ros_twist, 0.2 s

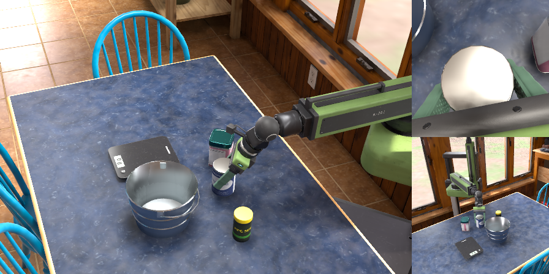R 546 400 812, 49 11 -86, 21 -98 0, 73. Camera 102 1611 2036, 30 -71 -64, -92 -40 3

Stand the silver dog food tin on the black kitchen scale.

twist: {linear: {x: 0.000, y: 0.000, z: 0.091}, angular: {x: -0.01, y: 0.00, z: 0.00}}
gripper: {position: 0.063}
